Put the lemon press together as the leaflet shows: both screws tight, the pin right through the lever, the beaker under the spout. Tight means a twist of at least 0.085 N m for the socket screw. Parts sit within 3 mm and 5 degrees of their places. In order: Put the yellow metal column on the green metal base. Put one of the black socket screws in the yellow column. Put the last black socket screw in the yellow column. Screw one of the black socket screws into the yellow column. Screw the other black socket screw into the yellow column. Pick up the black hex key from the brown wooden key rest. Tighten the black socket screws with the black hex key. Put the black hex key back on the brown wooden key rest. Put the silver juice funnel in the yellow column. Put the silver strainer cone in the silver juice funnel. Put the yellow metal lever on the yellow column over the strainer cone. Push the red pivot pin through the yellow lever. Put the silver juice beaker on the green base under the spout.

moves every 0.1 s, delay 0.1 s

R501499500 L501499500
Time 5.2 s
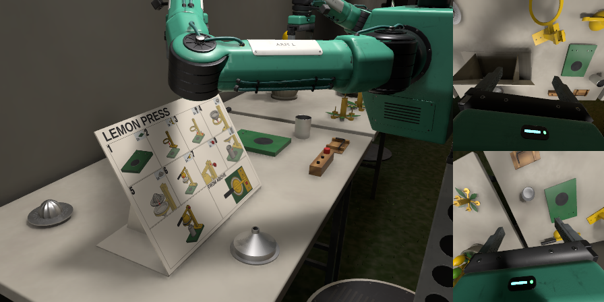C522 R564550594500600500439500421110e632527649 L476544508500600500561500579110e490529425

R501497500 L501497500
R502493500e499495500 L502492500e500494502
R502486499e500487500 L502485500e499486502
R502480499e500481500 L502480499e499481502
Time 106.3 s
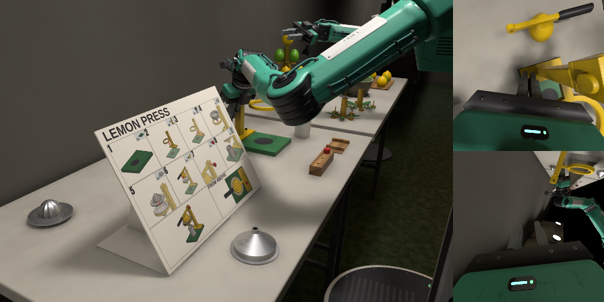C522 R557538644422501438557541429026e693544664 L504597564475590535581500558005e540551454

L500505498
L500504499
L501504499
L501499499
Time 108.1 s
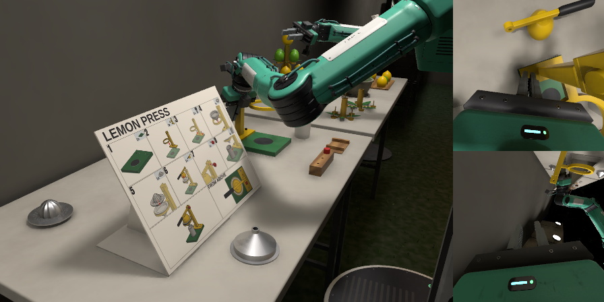C522 R557538644422501438557541429026e692544664 L505599564476590536583500556005e540551454

L501501497
L502501498500501500500
hold
L502502499500502500500
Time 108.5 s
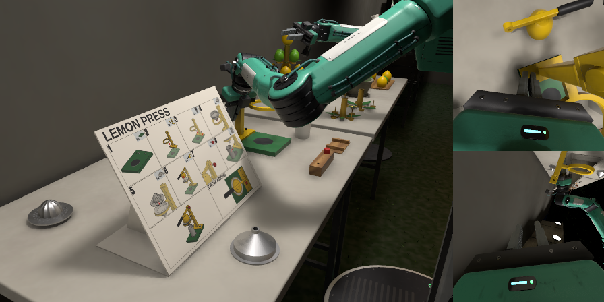C522 R557538644422501438557541429026e692544664 L505599564476590537584500554005e540551453

L501501499500503499500
L501502499500508499500
L501502499499513500500
L501502498500516500500
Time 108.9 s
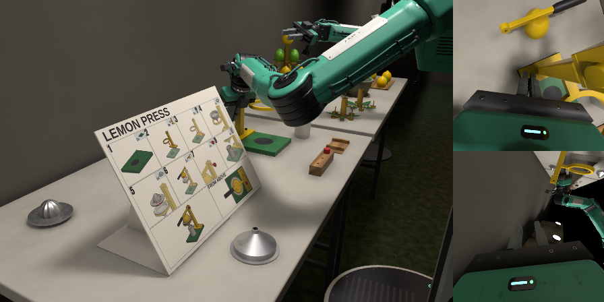C522 R557538644422501438557541429026e692544664 L505599564480590539589500547005e540551452

L502502498500517500500
L502502499499517500500
L502502499499517500500
L502502498500516500500
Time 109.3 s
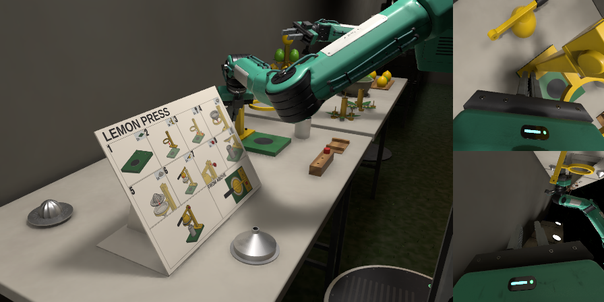C522 R557538644422501438557541429026e692544664 L505599564491590542597500523005e539548452

L502502498500517500500
L502502498500517500500
L502502498499517500500
L502502498499517500500
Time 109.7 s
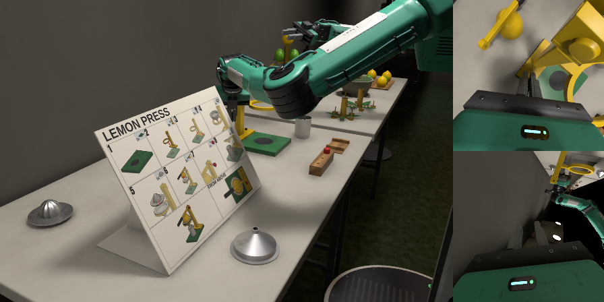C522 R557538644422501438557541429026e692544664 L506600564501590544600499498005e537546452

L502499498500517500500
L502499498500516501500
L502499498500516501500
L502499498500517500500
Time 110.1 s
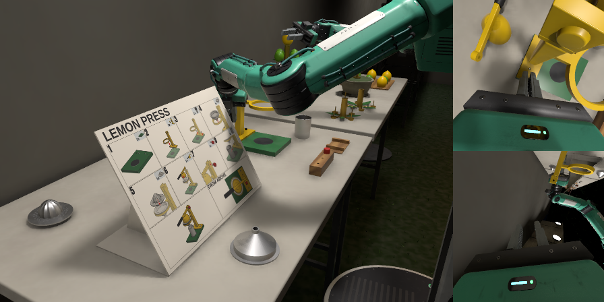C522 R557538644422501438557541429026e693544664 L506600564513590542596500471005e536545455

L501499499500497500500
L500499499
hold
hold
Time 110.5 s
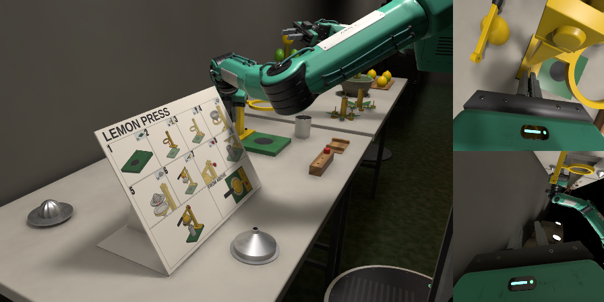C522 R557538644422501438557541429026e693544664 L506600564511590542596500473005e536545455

hold
L501499499500506500500
L501499498500510500500
L501499498500507500500
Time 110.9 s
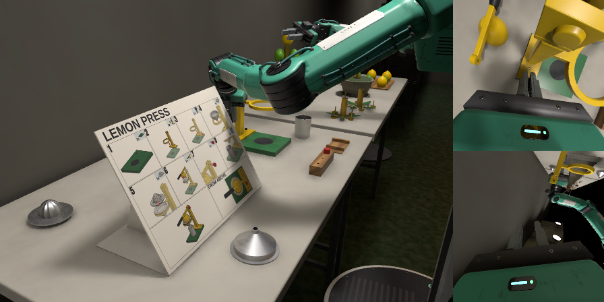C522 R557538644422501438557541429026e693544664 L506600564514590541595500467005e536545455

hold
hold
L500499499500492500500
L500499499500484500500
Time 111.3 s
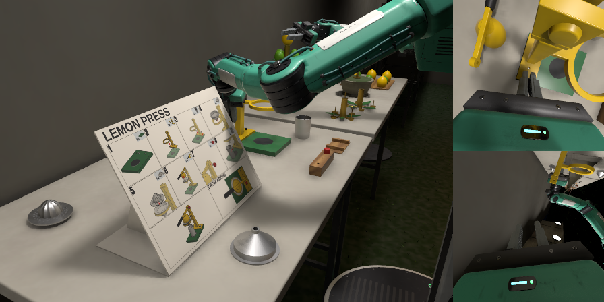C522 R557538644422501438557541429026e693544664 L506600564513590541595500469005e536545455

L500496499500488500500
L501493499
L501492499
L501490499
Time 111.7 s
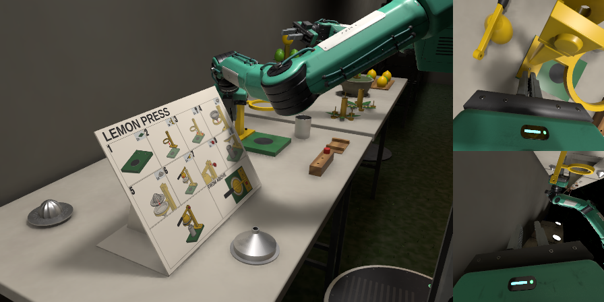C522 R557538644422501438557541429026e693544664 L506598564509590542598500479005e536545454

L501483498
L502476497499501501500
L505473491496503502500
L506474486493505503500
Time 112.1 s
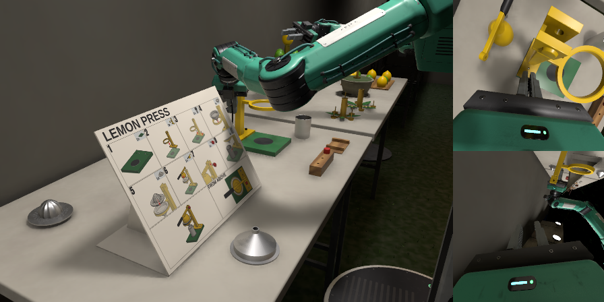C522 R557538644422501438557541429026e693544664 L507590563508591541598501478005e535542453

L499480491493504507500
L489487500495502511500
L475490512499499517500e493488513
L463488523504497523500
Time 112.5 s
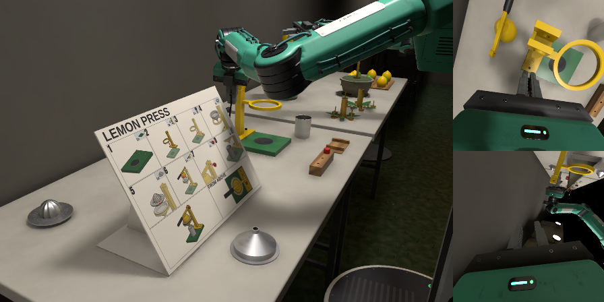C522 R557538644422501438557541429026e693544664 L504583561498594533596511474005e532536453

L454481532509497528500
L450474537512497531500
L453467539514499532500
L459460541514501532500
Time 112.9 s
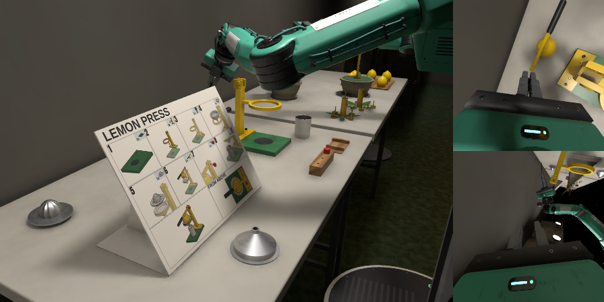C522 R557538644422501438557541429026e693544664 L481572578454577545580558483005e530534463

L468454543514504533500
L477450545514507533500
L487447546513510533500
L498447547512514533500
